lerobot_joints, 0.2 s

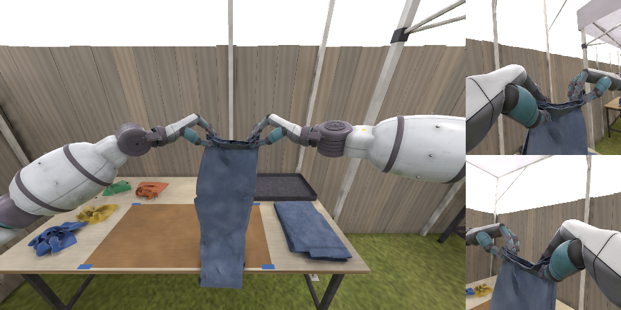R joints 121 61 -110 115 -7 0 136, 677 -73 1393, 24 77 -59, 70 28 66, 1, tips 15 44 154, 26 64 155, 6 67 156. L joints 70 54 -46 115 80 -29 31, 678 69 1393, 25 -77 -59, -70 28 -66, 1, tips 21 -44 154, 31 -65 156, 6 -64 155. Torso joints 564. Base. Head 0 24. Camera 130 0 1578, 91 0 -41, 0 -100 0
{"right_j1.pos": 121.0, "right_j2.pos": 61.0, "right_j3.pos": -110.1, "right_j4.pos": 115.2, "right_j5.pos": -7.3, "right_j6.pos": -0.1, "right_j7.pos": 135.5, "right_grip.pos": 1, "right_thumb_x.pos": 14.9, "right_thumb_y.pos": 44.5, "right_thumb_z.pos": 154.3, "right_index_x.pos": 25.6, "right_index_y.pos": 64.5, "right_index_z.pos": 155.1, "right_middle_x.pos": 6.1, "right_middle_y.pos": 67.1, "right_middle_z.pos": 156.3, "left_j1.pos": 70.0, "left_j2.pos": 54.4, "left_j3.pos": -46.3, "left_j4.pos": 115.2, "left_j5.pos": 80.3, "left_j6.pos": -28.7, "left_j7.pos": 30.9, "left_grip.pos": 1, "left_thumb_x.pos": 20.9, "left_thumb_y.pos": -43.7, "left_thumb_z.pos": 154.1, "left_index_x.pos": 31.1, "left_index_y.pos": -65.4, "left_index_z.pos": 155.6, "left_middle_x.pos": 5.9, "left_middle_y.pos": -64.2, "left_middle_z.pos": 155.0, "t1.pos": 563.5, "forward.pos": 0.0, "left.pos": 0.0, "turn_left.pos": 0.0, "pan.pos": -0.1, "tilt.pos": 24.1}

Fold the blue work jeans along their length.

{"right_j1.pos": 121.0, "right_j2.pos": 61.0, "right_j3.pos": -110.3, "right_j4.pos": 115.1, "right_j5.pos": -7.3, "right_j6.pos": -0.1, "right_j7.pos": 135.5, "right_grip.pos": 0, "right_thumb_x.pos": 24.4, "right_thumb_y.pos": 78.0, "right_thumb_z.pos": 141.9, "right_index_x.pos": 28.2, "right_index_y.pos": 44.8, "right_index_z.pos": 147.2, "right_middle_x.pos": 6.4, "right_middle_y.pos": 56.1, "right_middle_z.pos": 150.6, "left_j1.pos": 70.0, "left_j2.pos": 54.5, "left_j3.pos": -46.4, "left_j4.pos": 115.0, "left_j5.pos": 80.4, "left_j6.pos": -28.7, "left_j7.pos": 30.6, "left_grip.pos": 0, "left_thumb_x.pos": 24.8, "left_thumb_y.pos": -74.0, "left_thumb_z.pos": 142.9, "left_index_x.pos": 28.9, "left_index_y.pos": -46.8, "left_index_z.pos": 147.1, "left_middle_x.pos": 6.3, "left_middle_y.pos": -55.3, "left_middle_z.pos": 150.2, "t1.pos": 564.1, "forward.pos": 0.0, "left.pos": -0.2, "turn_left.pos": 0.0, "pan.pos": -0.1, "tilt.pos": 24.0}
